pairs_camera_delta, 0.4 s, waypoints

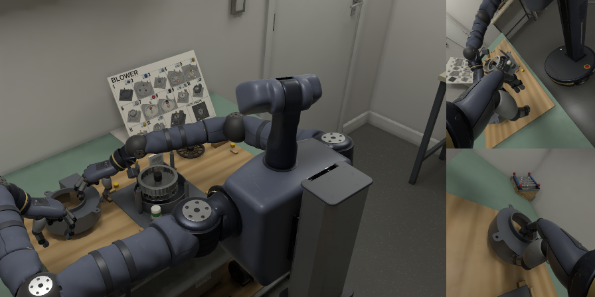R -404 154 1445, -27 83 49, -93 -10 -35, 41, tips 15 18 124, 23 74 125, 6 74 125, -10 41 57, -21 40 52. L -421 226 1179, -2 82 57, -81 32 -50, 40, tips 15 -19 124, 24 -74 125, 6 -75 125, -10 -41 66, -22 -39 60. Base. Camera 1050, 2 -82 -57

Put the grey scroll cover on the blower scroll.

R: position x=+51 y=-68 z=-20 rotation rx=-0.1 ry=-0.2 rz=+0.4 grip=-15 thumb thumb_x=+3 thumb_y=+32 thumb_z=-9 index index_x=-1 index_y=-15 index_z=-3 middle middle_x=-1 middle_y=-16 middle_z=-5 ring ring_x=+0 ring_y=+2 ring_z=-1 little little_x=+0 little_y=+0 little_z=+0 | L: position x=+1 y=+0 z=+0 thumb thumb_x=+0 thumb_y=+0 thumb_z=+0 index index_x=+0 index_y=+0 index_z=+0 middle middle_x=+0 middle_y=+0 middle_z=+0 ring ring_x=+0 ring_y=+0 ring_z=-1 little little_x=+0 little_y=+0 little_z=+0 | base forward=+0 left=+0 turn_left=+0.0
